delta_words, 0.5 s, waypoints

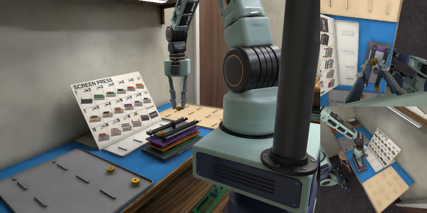R 63 263 940, 0 100 -1, 95 0 -30, 25. Base. Camera 430, -1 28 96, 100 5 0

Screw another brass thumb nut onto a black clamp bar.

R right 23 down 29 away 16 tipaway 1 ccw 8 close 24 B500500500
